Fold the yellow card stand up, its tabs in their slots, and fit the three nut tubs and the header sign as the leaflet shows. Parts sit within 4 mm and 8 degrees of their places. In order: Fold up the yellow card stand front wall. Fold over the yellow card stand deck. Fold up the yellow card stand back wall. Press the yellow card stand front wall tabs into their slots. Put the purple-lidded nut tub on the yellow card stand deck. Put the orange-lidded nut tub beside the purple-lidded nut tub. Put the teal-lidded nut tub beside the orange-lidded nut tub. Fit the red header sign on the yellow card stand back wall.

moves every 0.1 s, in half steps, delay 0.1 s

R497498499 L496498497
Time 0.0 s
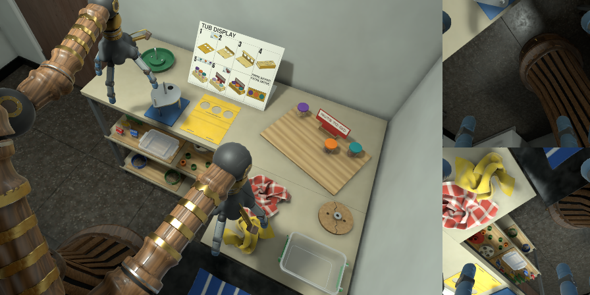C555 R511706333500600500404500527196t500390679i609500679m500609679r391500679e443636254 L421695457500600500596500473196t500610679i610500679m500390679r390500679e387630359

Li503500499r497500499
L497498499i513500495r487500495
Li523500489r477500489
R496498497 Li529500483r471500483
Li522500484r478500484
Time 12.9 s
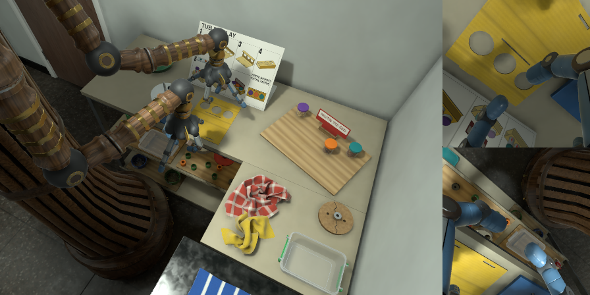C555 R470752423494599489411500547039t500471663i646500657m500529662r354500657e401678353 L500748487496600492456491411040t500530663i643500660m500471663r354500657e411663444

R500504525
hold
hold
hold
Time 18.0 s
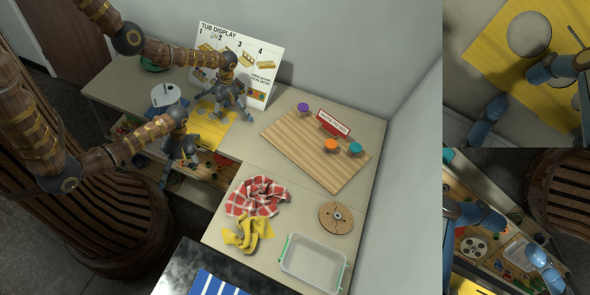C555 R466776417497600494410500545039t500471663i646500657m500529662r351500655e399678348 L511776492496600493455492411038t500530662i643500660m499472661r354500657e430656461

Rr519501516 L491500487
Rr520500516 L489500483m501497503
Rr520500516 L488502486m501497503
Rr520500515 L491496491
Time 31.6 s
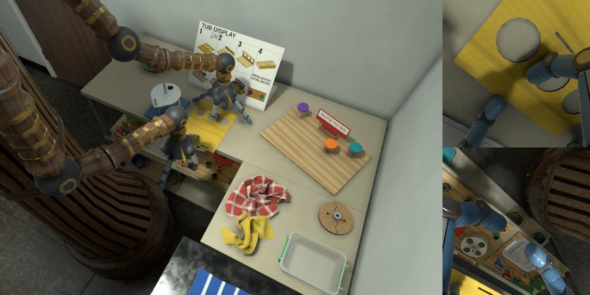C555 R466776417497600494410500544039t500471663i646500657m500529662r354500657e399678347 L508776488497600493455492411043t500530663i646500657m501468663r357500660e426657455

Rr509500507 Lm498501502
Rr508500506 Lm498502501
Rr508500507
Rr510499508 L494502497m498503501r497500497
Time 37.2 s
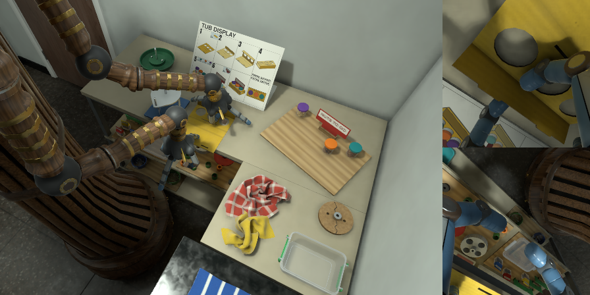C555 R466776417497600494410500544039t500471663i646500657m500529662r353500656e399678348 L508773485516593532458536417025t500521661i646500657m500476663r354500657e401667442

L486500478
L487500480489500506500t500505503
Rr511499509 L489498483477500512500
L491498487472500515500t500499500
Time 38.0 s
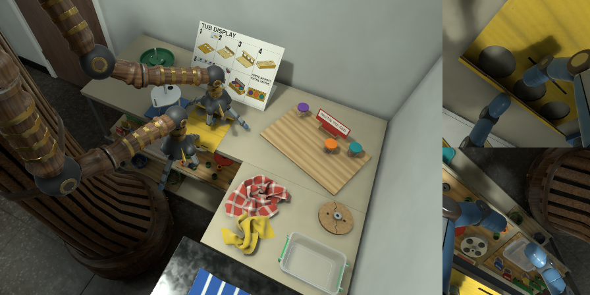C555 R466776417497600494410500544039t500471663i646500657m500529662r354500657e399678347 L504772478504600508455509411029t500525664i646500657m500476663r354500657e409663442

Rr510499508 L493506492478498510500e550478516
L496504497488498507500e535484510
Rr510500509 L497498499495500503500
L497490504m500500501
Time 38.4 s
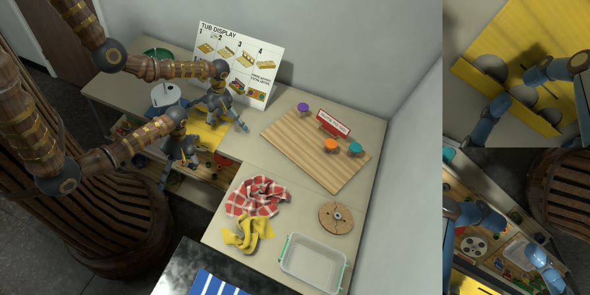C555 R466776417497600495410500544039t500471663i646500657m500529662r354500657e399678347 L503773475496600493455492411026t500524663i646500657m500479661r354500657e417659444

L500480509m500499501
Rr511500509 L503474510m500498502
Rr512500509 L504468511
L505462513m500498501
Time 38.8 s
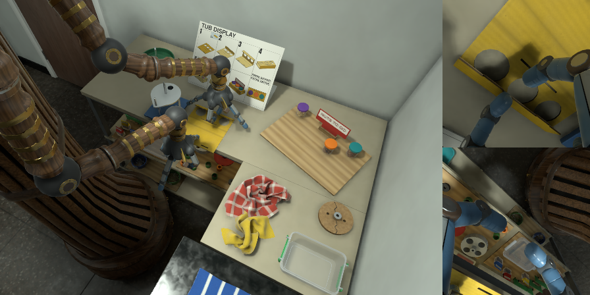C555 R466776417497600495410500544039t500471663i646500657m500529662r354500657e399678347 L503769477496600492455491411027t500524663i646500657m500478662r354500657e417659443

Rr510500508 L505454513
L504446511
Rr511499509 L503442510
Rr511499509 L501452506e507490487
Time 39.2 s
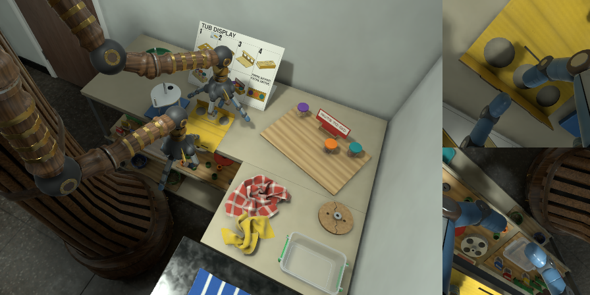C555 R466776417497600495410500544039t500471663i646500657m500529662r354500657e399678347 L505759479496600492455491411028t500524663i646500657m500477663r354500657e417659442

L500466504
L500482504
hold
hold
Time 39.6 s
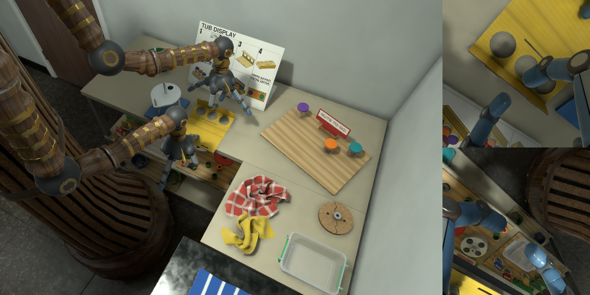C555 R466776417497600494410500544039t500471663i646500657m500529662r354500657e399678347 L505752480496600492455491411028t500524663i646500657m500476663r354500657e417658440

hold
Rr511500510
Lt500510507i495500504m500489507r505500504
Lt500533517i484500512m500466517r516500512
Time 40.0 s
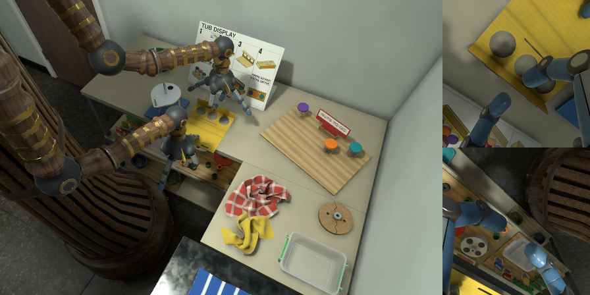C555 R466776417497600495410500544039t500471663i646500657m500529662r353500657e399678347 L505752480496600492455491411033t500527665i645500659m500474665r355500658e417658440

Lt500560518i472500517m500434518r528500518
Rr512500510 Lt500564508i471500516m500430508r530500517
Lt500549499i479500510r521500511
Rr512500510 Lt500527496m500474496
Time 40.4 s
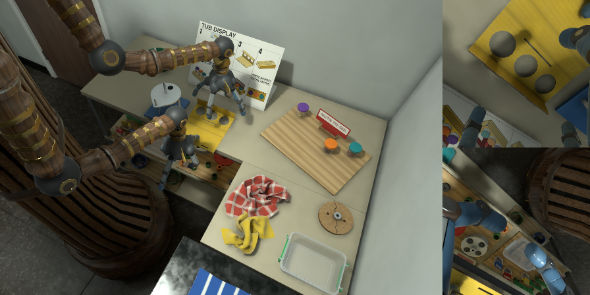C555 R466776417497600495410500544039t500471663i646500657m500529662r354500658e399678347 L505752480496600492455491411166t500592682i616500676m500407683r383500676e417658440

Rr512499510
Rr513499510 Lr502500500
Rr513499510 L497498504500502500500t500494499i497500500m500502499r504500500
R500510504 L501498515500508500500t500487500i491500500m500509500r509500500
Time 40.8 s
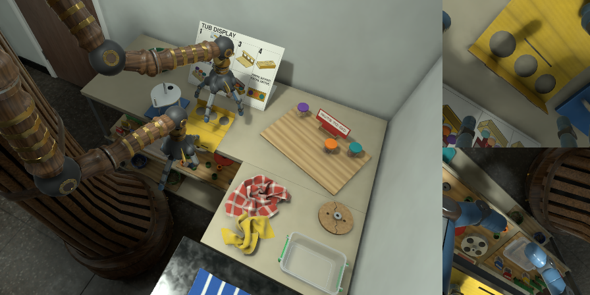C555 R466775417497600495410500544039t500471663i646500657m500529662r355500658e399678347 L505752480496600492455491411196t500610679i610500679m500390679r391500679e417658440

R503510510r510500508 L507500530497518499500i488500500m500511500r511500500
R505512513 L511500542495524498500t500492500i489500500m500511500r511500500
R507512517r507500505 L513500548495528498500t500495499i489500499m500510499r510500499
R507512517r507500505 L510500543496530497500t500496499i489500499m500510499r510500499
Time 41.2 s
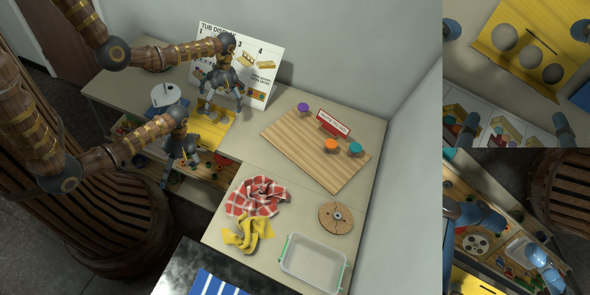C555 R467775419498600495410500544039t500471663i646500657m500529662r357500660e399678349 L507751487495599491442489419172t500595679i596500679m500404680r404500679e421657444

R505512518r506500504 L504500532496530497500t500495500i488500500m500510500r511500500
R505514518r506499504 L498500522496530497500t500494500i487500500m500512500r512500500
R508514519r503499502 L496500518494530497500t500492500i487500500m500512500r513500500
R509516520r499499500 L497500515494530497500t500492500i488500500m500511500r512500500
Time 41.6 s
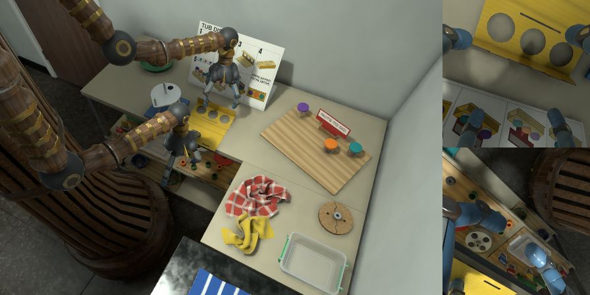C555 R468775422498600497410500544039t500471663i646500657m500529662r366500665e400678351 L508752493494599489424488436151t500588679i580500679m500418679r418500679e424657451

R510518522r495499498 L497500515495530496500t500491500i487500500m500512500r512500500
R510520522r491499495 L494502515495528498500t500491500i488500500m500512500r512500500
R508518523r491500494 L494502515495528498500t500491500i488500500m500512500r512500500e507500512
Rr494500496 L494500515494528497500t500491500i488500500m500512500r512500500e506500511
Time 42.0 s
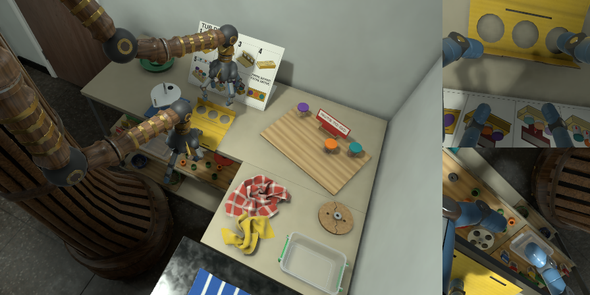C555 R470775426498600497410500544039t500471663i646500657m500529662r362500663e401678355 L507752496493599486411487455125t500577679i565500679m500432679r433500679e424658455

R501512506r495500496 L495498512495526496500t500489500i488500500m500512500r512500500
Rr494500495 L495498507499516498500t500488500i488500500m500512500r512500500
Rr498500498 Lt500488500i489500500m500512500r512500500
Rr500500499 Lt500488500i495500500m500505500r505500500
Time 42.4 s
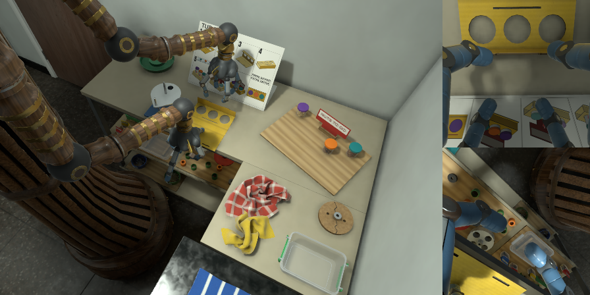C555 R471776427497600495410500544039t500471663i646500657m500529662r354500658e402679358 L507752498492599485405488470097t500563679i551500679m500446679r448500679e425659457

Rr498500498 Lt500488500i496500500m500505500r505500500
Lt500489500m500504500
Lt500493498i486500496m500515496r515500496
Rr503500503 Lt500499500i499500500m500502500r501500500
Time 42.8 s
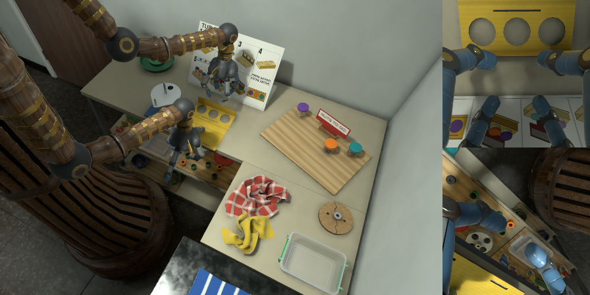C555 R471776427496600493410500544039t500471663i646500657m500529662r347500651e403679360 L507752498492599485405488470072t500547678i543500678m500456678r457500678e425659457

Rr504500504 Lt500496499i496500499m500505499r505500499
Rr505500505 Lt500499501i506500502m500494502r494500502
R498494501r506500506 Lm500496501
R497480499r507500507
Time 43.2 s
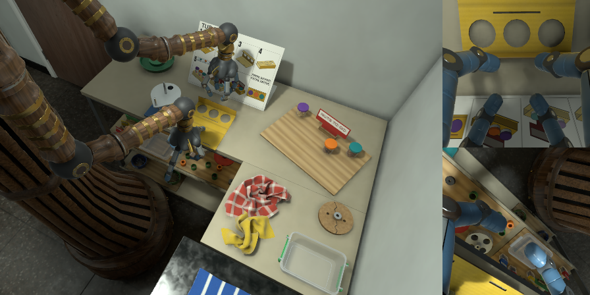C555 R471776427496600492410500544039t500471663i646500657m500529662r347500651e403679360 L507752498492599485405488470069t500545678i543500678m500457678r457500678e424659457

R493472492r508500508
R488470477r507500506
R477480453r502500501 Li501500500
R465496432r499500499e487494430
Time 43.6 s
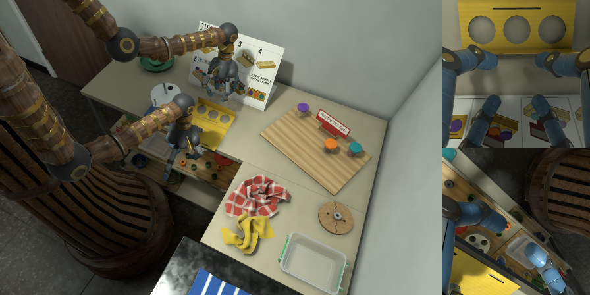C555 R468770421495599489410500544039t500471663i646500657m500529662r357500660e401679354 L507752498492599485405488470072t500546679i545500679m500455679r455500679e424659457

R462502427
R468504433
R479516457
R490526482
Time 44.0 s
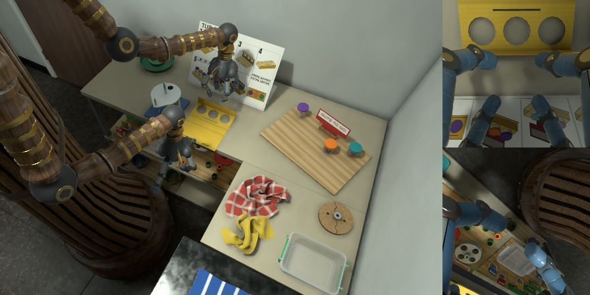C555 R462771408495599489410500544039t500471663i646500657m500529662r354500658e398677341 L507752497492599485405488470072t500546679i546500679m500455679r455500679e424659457

R500520504
R504508516
R506498519
R507492517
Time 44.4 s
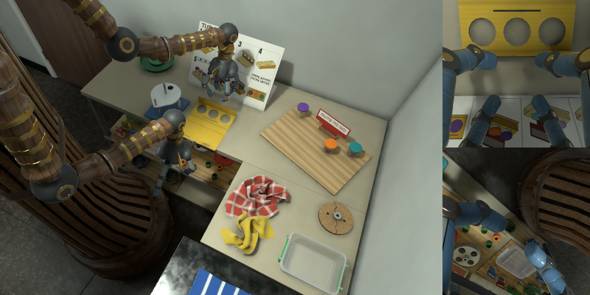C555 R463775410494599489410500544039t500471663i646500657m500529662r354500658e399677343 L507752498492599485405488470072t500546679i546500679m500455679r455500679e425659457

R506492519
R508496523
R508500523
R509498525
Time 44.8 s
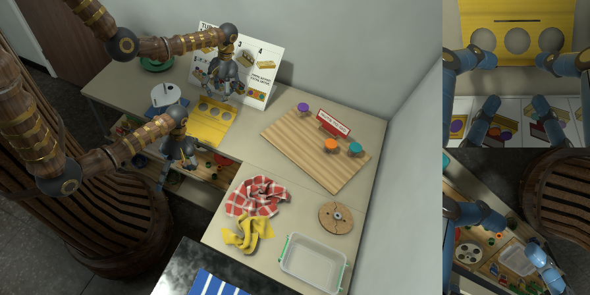C555 R465774414494599489410500544039t500471663i646500657m500529662r355500658e400678347 L507752498492599485405488470072t500546679i546500679m500455679r455500679e424659457

R507498517r499500499
R503496510
R504488511
R506480515
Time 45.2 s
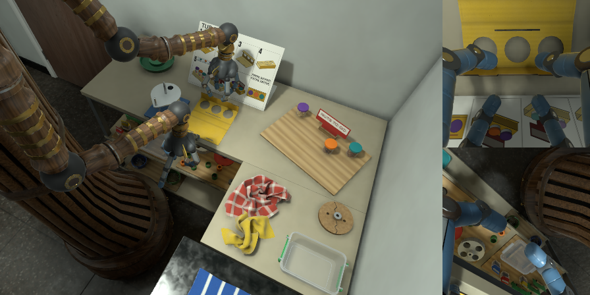C555 R466773417494599489410500544039t500471663i646500657m500529662r354500657e401678350 L507752498492599485405488470072t500546679i546500679m500455679r455500679e424659457

R508490519
R508506523
R506516519
R501520506
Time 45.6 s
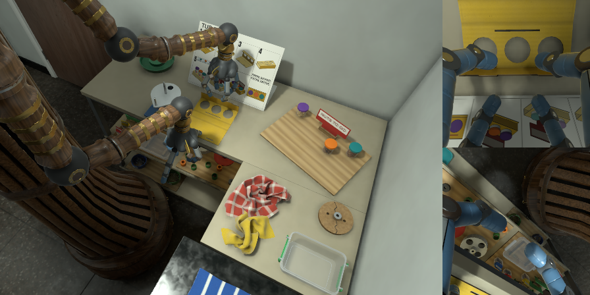C555 R468773422494599489410500544039t500471663i646500657m500529662r354500657e402678356 L507752498492599485405488470072t500546679i546500679m500455679r455500679e424659457

R498520501
R496522497r503500503
R497518495
hold
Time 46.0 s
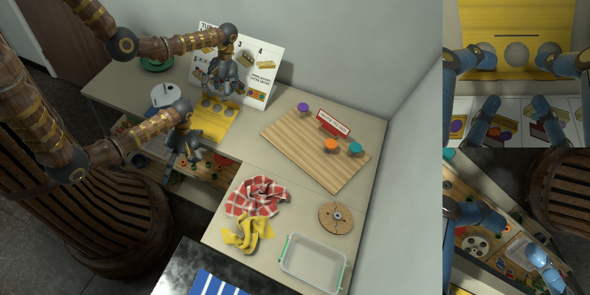C555 R469776422496600492410500544039t500471663i646500657m500529662r347500651e402678355 L507752498492599485405488470072t500546679i546500679m500455679r455500679e424659457

hold
R497506499r509500509
Rr510500510 L498500501
R496508497r510500510 L496514502
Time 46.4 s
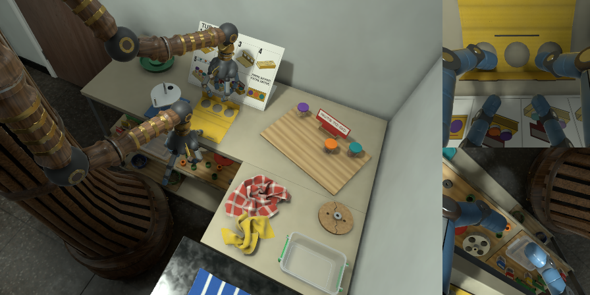C555 R469776423496600493410500544039t500471663i646500657m500529662r349500652e402678355 L507752498492599485405488470072t500546679i546500679m500455679r455500679e425659457

R497512495r510500509 L496534502
R496512493r510500509 L497550504
Rr510500509 L498556505
Rr510500509 L497550504499498498500
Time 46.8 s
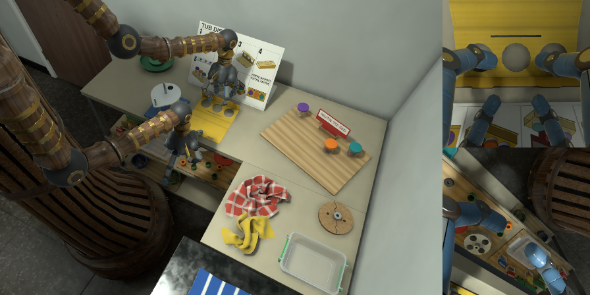C555 R469776423497600495410500544039t500471663i646500657m500529662r351500654e402678354 L507762498492598485405487470072t500546679i546500679m500455679r455500679e427658461

Rr511500509 L497540499497498499500
Rr511500509 L494530494
Rr511500510 L495522491500500500500
Rr512500510 L493510488
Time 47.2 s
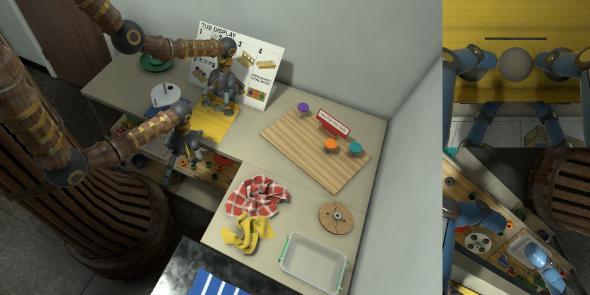C555 R469776423497600495410500544039t500471663i646500657m500529662r352500655e402678354 L506770498491598483406486470072t500546679i546500679m500455679r455500679e428657465

L492496486
R495512491r513500510 L492486489
Rr512500509 L493476492
Rr510500507 L493470492e497500481
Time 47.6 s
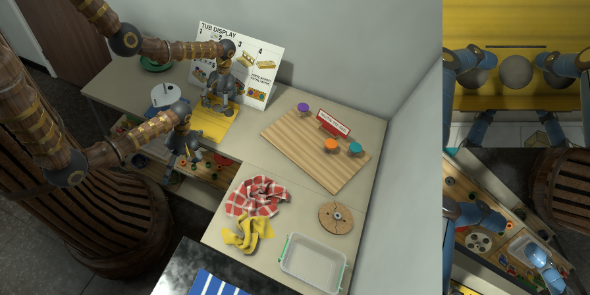C555 R469776423497600495410500544039t500471663i646500657m500529662r353500656e402678354 L505768495492598484406487469072t500546679i546500679m500454679r454499679e425659462

Rr509500506 L494466489
Rr508500506 L493466483
Rr510500508 L488466479
L486470478
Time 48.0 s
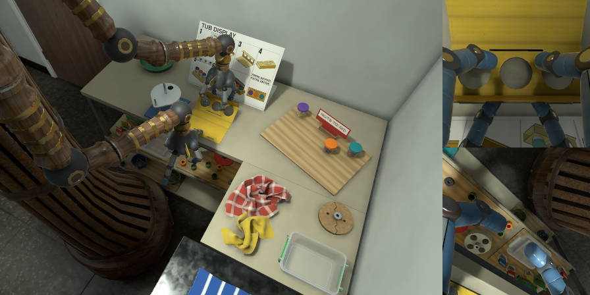C555 R469776423497600495410500544039t500471663i646500657m500529662r351500654e402678354 L504760492492598484406487469072t500546679i546500679m499454679r454499679e421661456

L486478478498500501500
Rr510501508 L491488484
L496496493m501501500r501502499
Rr510501508
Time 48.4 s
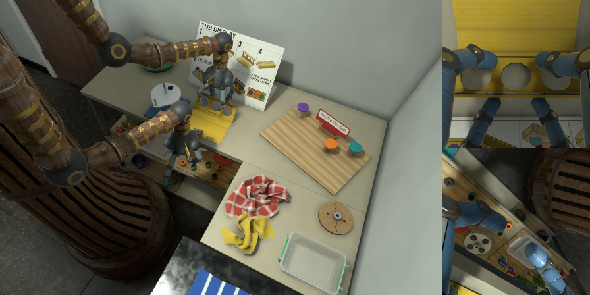C555 R469776423497600495410500544039t500471663i646500657m500529662r351500654e402678354 L502757489492598483406487469073t500546679i546500679m499454679r454499679e418662454

Rr511500509
Rr511500509 L496500497m502501500
Rr512500510 L492502489504500498500
L486506478507500496500
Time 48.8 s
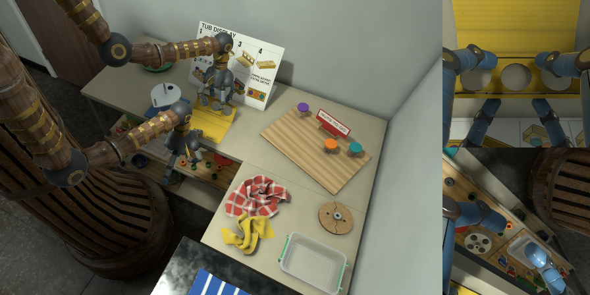C555 R469776423497600495410500544039t500471663i646500657m500529662r351500654e402678354 L502757489492598483406487469072t500546679i546500679m500454679r454500678e418662454

Rr513500511 L485520476507500496500m500501500r501501500
L488538477505500497500
Rr514500512 L489544481505500497500
Rr516500514 L489542481505500497500r501500500
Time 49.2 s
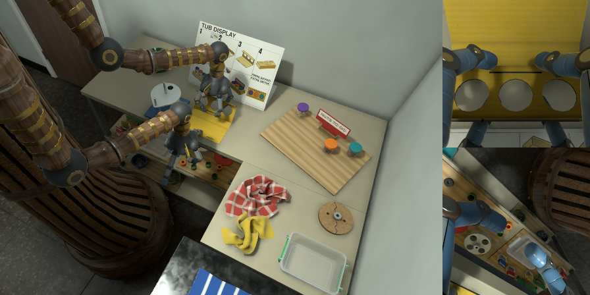C555 R469776423497600495410500544039t500471663i646500657m500529662r350500653e402678354 L499765483494599489405491469072t500546679i546500679m500454679r454501678e411665452

Rr517500514 L488536479505500497500m500500499
Rr518500515 L486530478505500497500
Rr520500516 L487518480r500499500e485504490
Rr520500516 L489508481r500499501
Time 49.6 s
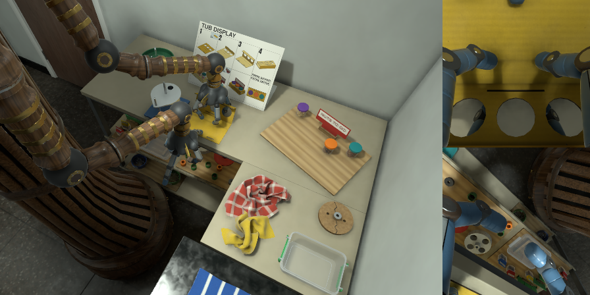C555 R469776423497600495410500544039t500471663i646500657m500529662r351500655e402678354 L497771480496600493405493469072t500546679i546500679m500454678r454500678e408666452

Rr521500517 L492494486
L492488490m500500501
Rr521500516 L493484492499500498500r501501500
Rr521500516 L494484489502500499500
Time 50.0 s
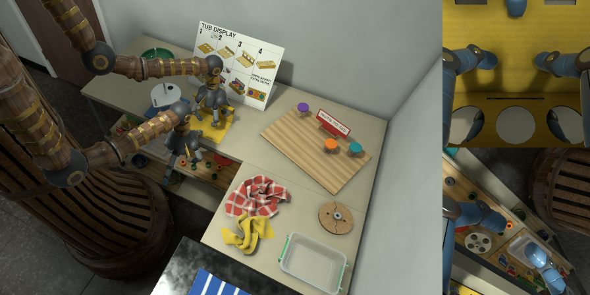C555 R469776423497600495410500544039t500471663i646500657m500529662r353500656e401678353 L496769477496600493405494468074t500546679i546500679m498452679r453498680e404668450

L494486489502500499500m502503500r502503499
L493486488502500499500r503503499
L492486486502500499500m503503499r503503499
Rr519500514 L492488486502500499500m503503499r503503499
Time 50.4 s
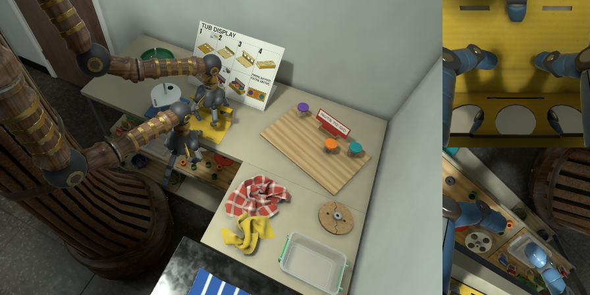C555 R469776423498600496410500544039t500471663i646500657m500529662r354500657e401678353 L495767475497600495405496468073t500546679i546500679m499453679r453499679e401669449

L492494490m503503499r503503499
Rr520500514 Lr503503499
L503502505500500500500r503503499
L506506515504500498500
